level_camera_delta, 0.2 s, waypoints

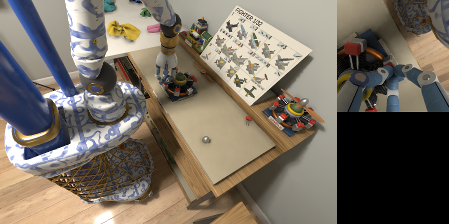R 35 508 571, 0 100 0, -84 0 55, 2, tips 0 -7 147, 9 5 147, -8 5 147. Base. Camera 1451, 8 80 60, 99 -10 0

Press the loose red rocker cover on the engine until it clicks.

R504506502500500500498t500504499i495497499m504497499 B500500500
